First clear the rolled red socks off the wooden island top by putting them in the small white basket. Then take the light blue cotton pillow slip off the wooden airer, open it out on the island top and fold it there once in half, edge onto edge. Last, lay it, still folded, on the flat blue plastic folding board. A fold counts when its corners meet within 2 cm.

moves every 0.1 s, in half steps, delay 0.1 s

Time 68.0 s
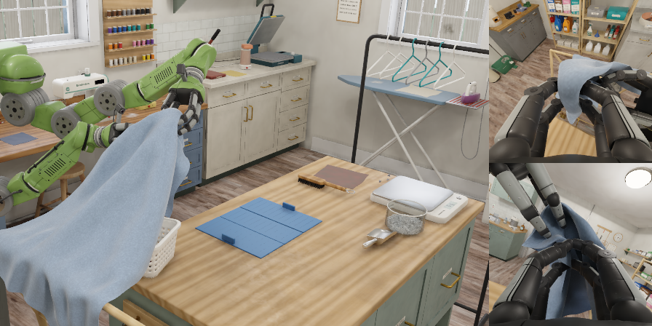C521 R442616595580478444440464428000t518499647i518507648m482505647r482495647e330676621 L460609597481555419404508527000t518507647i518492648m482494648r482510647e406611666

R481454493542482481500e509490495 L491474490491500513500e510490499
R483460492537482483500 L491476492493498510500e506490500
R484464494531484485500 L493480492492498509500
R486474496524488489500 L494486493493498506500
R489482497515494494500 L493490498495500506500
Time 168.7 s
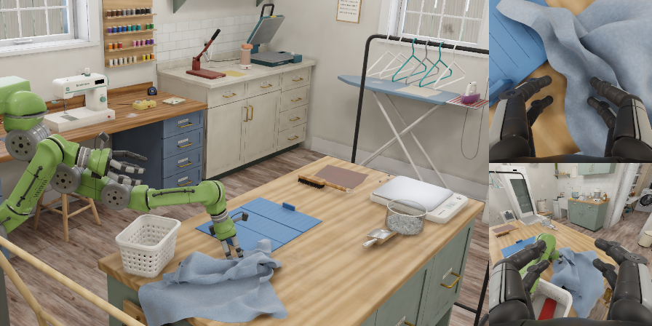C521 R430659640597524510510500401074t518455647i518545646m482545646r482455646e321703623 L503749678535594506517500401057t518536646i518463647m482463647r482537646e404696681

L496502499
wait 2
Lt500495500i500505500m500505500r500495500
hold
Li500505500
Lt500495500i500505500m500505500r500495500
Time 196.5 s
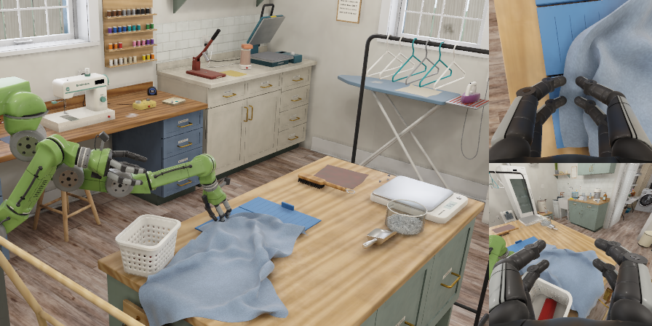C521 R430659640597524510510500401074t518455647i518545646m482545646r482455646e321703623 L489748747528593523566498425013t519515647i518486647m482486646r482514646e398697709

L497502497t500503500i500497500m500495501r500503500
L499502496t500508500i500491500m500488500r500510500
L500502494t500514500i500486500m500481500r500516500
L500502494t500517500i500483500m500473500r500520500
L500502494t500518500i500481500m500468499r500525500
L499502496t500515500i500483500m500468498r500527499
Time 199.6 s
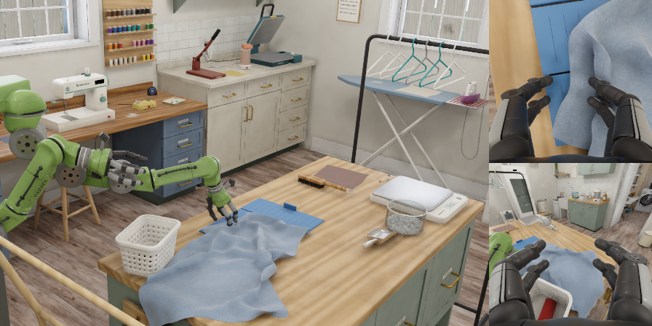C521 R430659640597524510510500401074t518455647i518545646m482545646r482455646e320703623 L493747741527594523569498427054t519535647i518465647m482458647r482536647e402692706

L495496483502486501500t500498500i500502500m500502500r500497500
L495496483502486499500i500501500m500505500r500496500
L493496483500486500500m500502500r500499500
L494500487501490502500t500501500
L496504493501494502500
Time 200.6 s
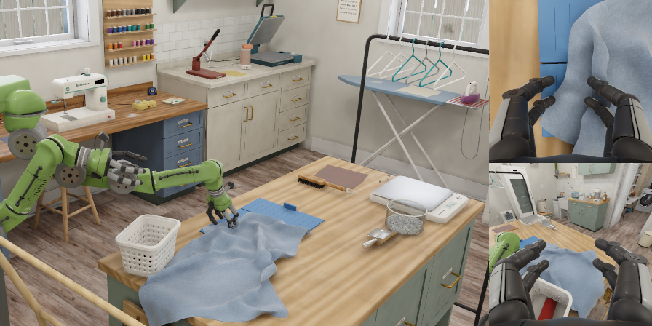C521 R430659640597524510510500401074t518455647i518545646m482545646r482455646e320703623 L493748736522593528577500437049t519532647i518468647m482467646r482532646e403691703

Lr500501501
Lt500497500i500503500m500502501r500498501
Lt500495500i500505500m500505501r500496501
Lt500495500i500505500m500505500r500495500
Lt500495500i500505500m500506500r500495500
Lt500495500i500505500m500506500r500494500
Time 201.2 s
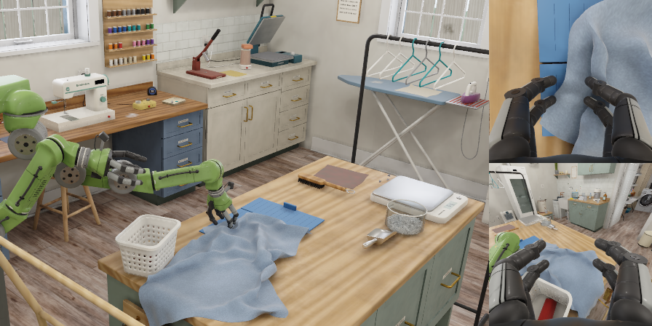C521 R430659640597524510510500401074t518455647i518545646m482545646r482455646e320703623 L493748736522594527577500437040t519528647i518472647m482470647r482529647e403691703

Lt500495500i500505500m500505500r500495500
Lt500495500i500505500m500506500r500495500
Lt500495500i500505500m500506500r500494500
Lt500495500i500505500m500506500
Lt500495500i500505500m500506500r500495500
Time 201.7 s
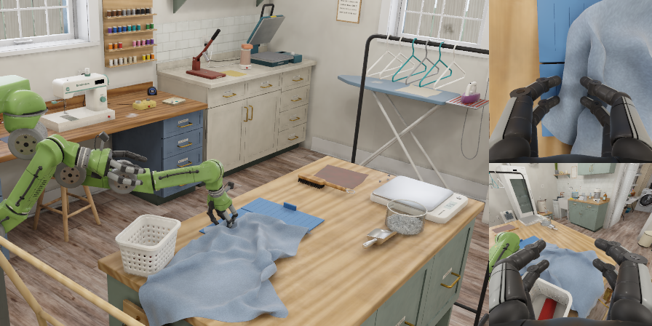C521 R430659640597524510510500401074t518455647i518545646m482545646r482455646e320703623 L493748736522594527577500437025t519520647i518479647m482477647r482523647e403691703

Lt500495500i500505500m500506500r500495500
Lt500495500i500505500m500505500r500495500
Lt500495500i500505500m500505500r500495500
Lt500495500i500505500m500505500r500494500
Lt500495500i500505500m500505500r500494500
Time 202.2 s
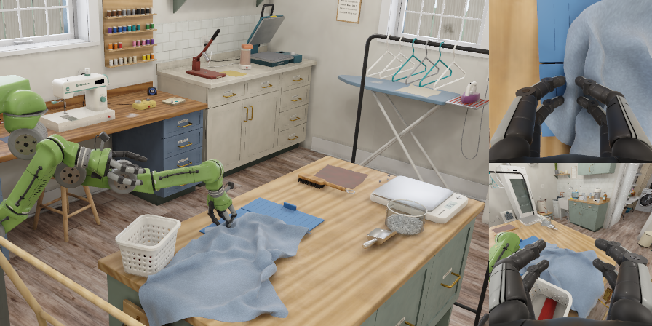C521 R430659640597524510510500401074t518455647i518545646m482545646r482455646e320703623 L493748736522594527577500437010t519512647i518486647m482484647r482518647e403691703

Lt500495500i500506500m500505500r500494500
Lt500495500i500506500m500505500r500494500
Lt500495500i500506500m500505500r500494500
Lt500494500i500507500m500505500r500494500
Lt500493500i500508499m500505500r500494500
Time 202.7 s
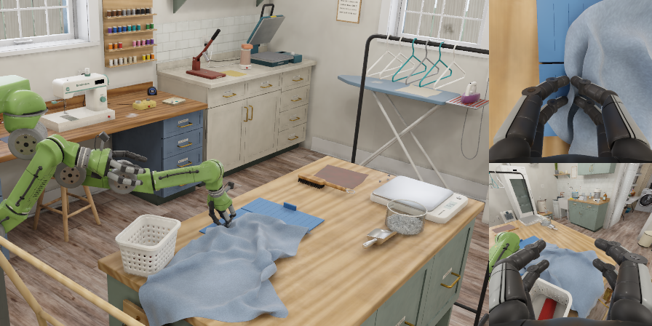C521 R430659640597524510510500401074t518455647i518545646m482545646r482455646e320703623 L493748736523594527577500437000t519507648i518491648m482490647r482512647e403691703

Lt500496499i500507498m500506500r500494500
Lt500497498i500505497m500507499r500493499
Lm500508499r500492499
Lt500488495i500516493m500511494r500487494
Lt500476487i500534481m500529482r500470482
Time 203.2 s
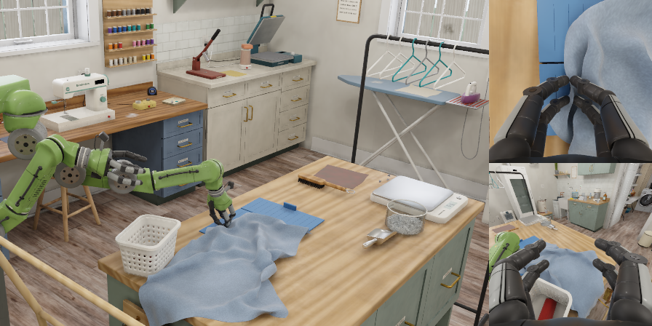C521 R430659640597524510510500401074t518455647i518545646m482545646r482455646e320703623 L493748736523594527577500437000t519504647i518492648m482493648r482510649e403691703

Lt500468478i500545466m500542467r500456467
Lt500467475i500547460m500545462r500454462
Lm500545463r500454463
Lt499468476i500547461
Lm500544464
hold
Li500548460
L495498504502502499500
L497492509501504498500
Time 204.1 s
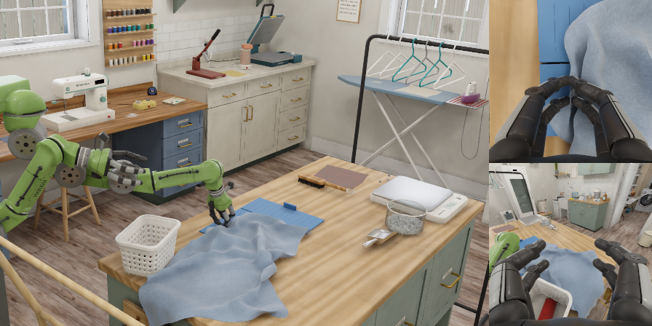C521 R430659640597524510510500401074t518455647i518545646m482545646r482455646e320703623 L493748736523593528577500436000t519501646i518493648m482494647r482508647e403691703

L497480520505508496500
L500466529507512494500t500470478i500546464m500542467r500457467
L499460538508518491500t500475484i500539473m500535476r500464476
L497464547509520489500t500481489i500532481m500528484r500471484
L494474552511522488500t499483491i500528485m500524487r500475487
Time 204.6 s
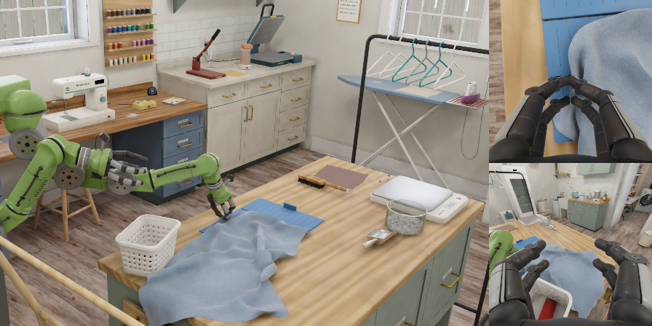C521 R430659640597524510510500401074t518455647i518545646m482545646r482455646e320703623 L494741745531590530569500427000t519502646i518493648m482494647r482509647e400694706

L496482557511522486500
L497488559511524486500i500528484
L495490560511524486500
L495494560510524485500
L495496560508524485500
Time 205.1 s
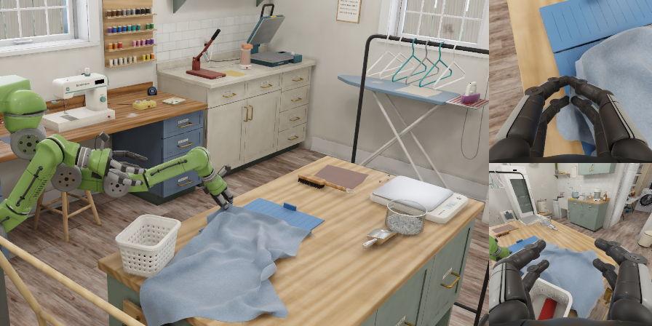C521 R430659640597524510510500401074t518455647i518545646m482545646r482455646e320703623 L494738760548583529552500415000t518502647i518492648m482493647r482509647e393700713

L495504562508526483500t500481489i500531482m500527484r500472484
L497510561508528483500t500482490i500529483m500525485r500474485
L497518559508528483500t500481489i500531482m500527484r500472484
L500520558505528482500t500478487i500535478m500531481r500468481
L499522554506526484500t500475484i500539473m500535476r500464476
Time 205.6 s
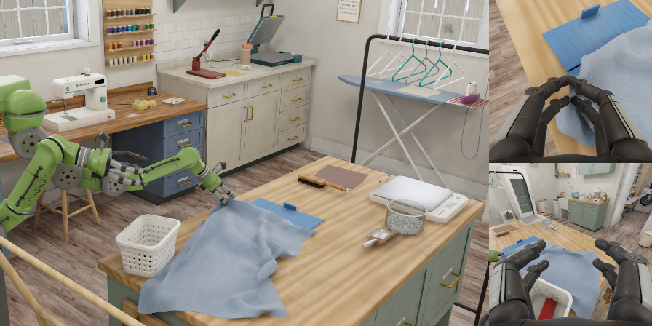C521 R430659640597524510510500401074t518455647i518545646m482545646r482455646e320703623 L495742775565574520530499405000t519502647i518493648m482494647r482509647e388702722

L498516549504522486500t500472481i500542469m500538472r500460472
L496512535503516489500t500469478i500545464m500542467r500457467
L496506522502510491500t499467475i500548459m500544463r500454463
L497502509503506495500t499470478i500546463m500542467r500457467
Lt499475484i500540473m500535476r500463476
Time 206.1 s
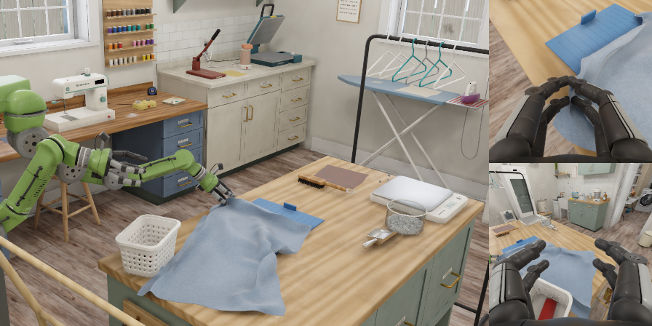C521 R430659640597524510510500401074t518455647i518545646m482545646r482455646e320703623 L496745783573567513517500401000t519501646i518492648m482494647r482508647e388700729

Lt500481490i500532481m500527484r500471484
Lt500482490i500531482m500526485r500473485
Lt500479487i500535478m500531481r500468481
Lt500476485i500538475m500534478r500465478
Lt500473482i500542470m500538473r500461473
Lt500470479i500545465m500541469r500458469
Lt499468476i500548460m500544464r500455464
Li500548459r500454463
Lt499468476
Lm500544464
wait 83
L488496501499500502500
L475494507499498504500
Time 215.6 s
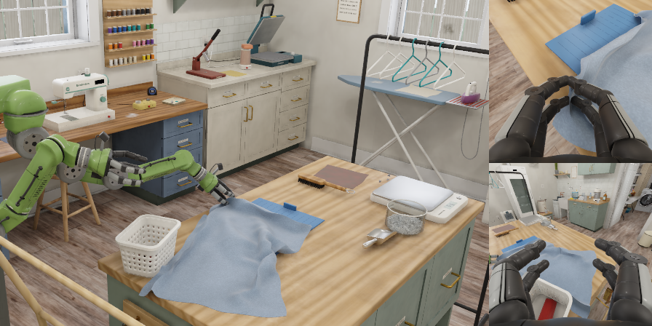C521 R430659640597524510510500401074t518455647i518545646m482545646r482455646e320703623 L495745783573567513517500401000t518501646i518492648m482494647r482508647e387700729

L458492514500496506500
L444490521498496509500t500470479i500546463m500542467r500457467
L433488526497494511500t500470478i500547462m500543466r500456466
L425488528495494512500t500468476i500549459m500544463r500455463
L424488526496494514500
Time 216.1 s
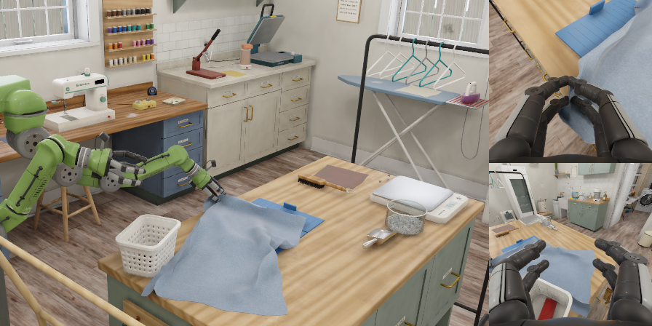C521 R430659640597524510510500401074t518455647i518545646m482545646r482455646e320703623 L483743788567573514521500402000t519501646i518492648m482494647r482508647e381704730

L424486526498494513500
L425488520498492513500m500544464r500455464e476514503
L422492511496492514500e475516499
L421492500494492516500e474516495
L419492493494492516500e473516493
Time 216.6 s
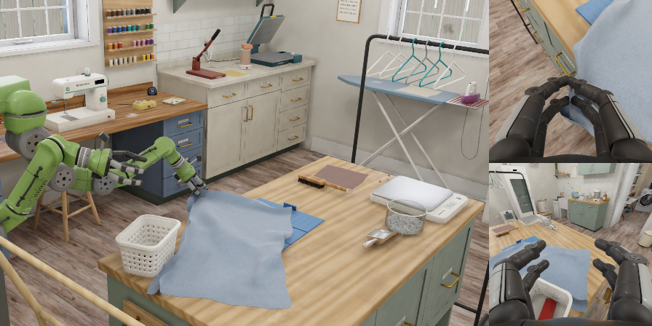C521 R430659640597524510510500401074t518455647i518545646m482545646r482455646e320703623 L463741793557580516527500404000t519501646i518492648m482494646r482508647e373708730

L419496488494492514500
L419496488494492514500
L421496486494492516500
L422494483494492516500
L426494476496492514500
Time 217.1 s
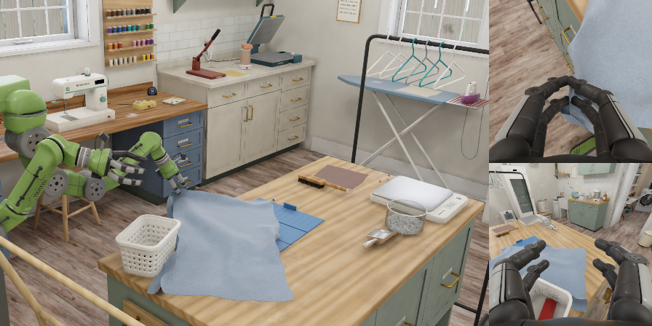C521 R430659640597524510510500401074t518455647i518545646m482545646r482455646e320703623 L443740790545588517534500406000t519501646i518492648m482494646r482508647e365713726

L432492468495494512500
L435490457495496510500
L439486449494496508500
L444486450496496507500
L452488456498498507500
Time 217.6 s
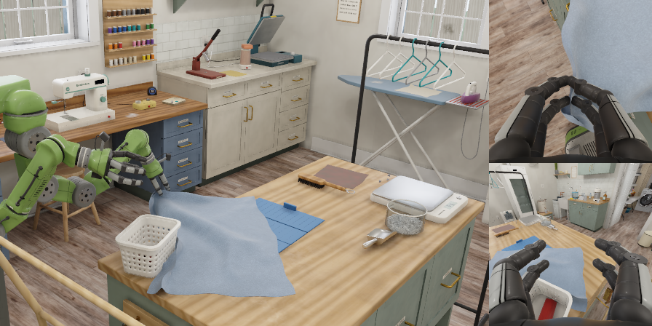C521 R430659640597524510510500401074t518455647i518545646m482545646r482455646e320703623 L426738781537591516539500408000t519501646i518492648m482494646r482508647e357716717

L465492466497498505500
L479494479
L489498491t500470479i500546463m500542467r500457467
Lt500476484i500540472m500535476r500464476
L498498499498500501500t500481490i500532481m500528484r500471484
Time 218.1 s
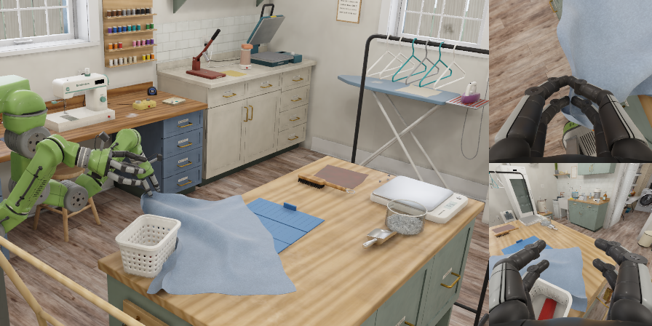C521 R430659640597524510510500401074t518455647i518545646m482545646r482455646e320703623 L420737774534593516540500408000t519501646i518492648m482494647r482508647e354716714

Lt499484491i500529484m500524487r500475487
hold
hold
hold
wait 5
L499488496500502500500
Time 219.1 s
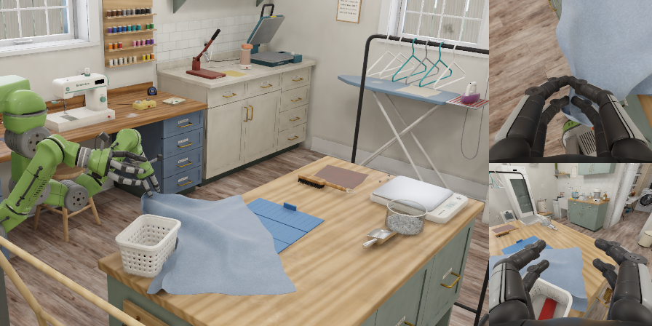C521 R430659640597524510510500401074t518455647i518545646m482545646r482455646e320703623 L420737774534593515540500408000t518502647i518492649m482493647r482509647e354716714

L502478493501504498500
L510460485503506495500
L515444479502508493500e509486502
L519430473503512491500e514482506
L523422470503514489500
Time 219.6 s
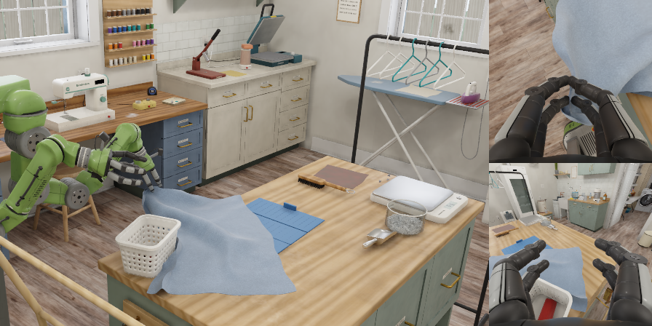C521 R430659640597524510510500401074t518455647i518545646m482545646r482455646e320703623 L423726770539591515534500406000t518502647i518492649m482493647r482509647e356713714

L524420470503512489500
L524422468503512489500
L526428461503514491500
L528436452502514491500
L532444445500512492500
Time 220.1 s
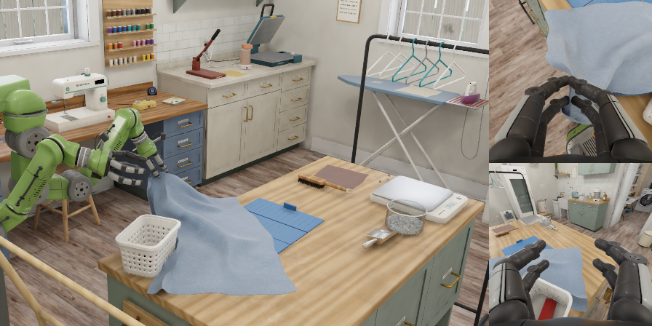C521 R430659640597524510510500401074t518455647i518545646m482545646r482455646e320703623 L431707760549586512523501403000t518502647i518492649m482493647r482509647e359705714

L532450440500512492500
L534450438500512492500
L533452436502512493500
L534452438502512493500
L533454436500512492500
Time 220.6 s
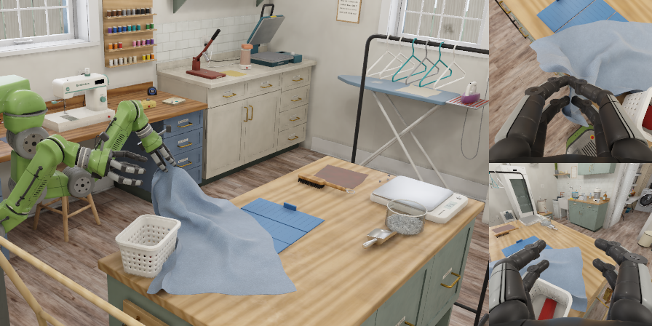C521 R430659640597524510510500401074t518455647i518545646m482545646r482455646e320703623 L440695744555583508513501401000t518502647i518492649m482493647r482509647e363699709

L533458434500512492500
L532468430500512494500
L530474426499510496500
L529482423499510498500
L531486420499512498500
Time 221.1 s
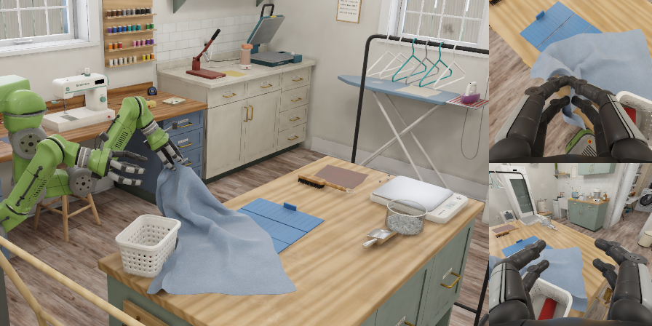C521 R430659640597524510510500401074t518455647i518545646m482545646r482455646e320703623 L450687726559581502504500400000t518502647i518492649m482493647r482509647e367695704

Re500498500 L530486418499512496500e524502474
L530486418499510496500
L529488421499510496500
L527488428499510498500
L521488437499510498500
